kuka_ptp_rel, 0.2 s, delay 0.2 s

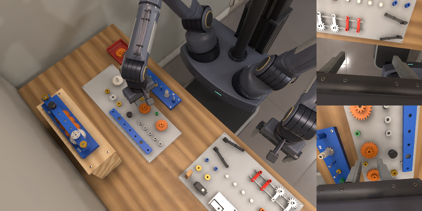R joints -16 33 6 85 -23 72 -52, 494 -104 72, -1 0 -100, 99 -14 -1, 35. L joints 11 -5 1 98 -20 83 -8, 342 355 169, 0 0 -100, 0 -100 0, 110. Torso joints 381. Base. Camera 723 279 990, -26 -32 -91, -71 70 -4

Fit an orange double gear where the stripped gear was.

R: PTP_REL {A1 0.15, A2 1.23, A3 -0.18, A4 0.06, A5 -0.19, A6 -0.86, A7 0.21}
R: GRIP(38.3)
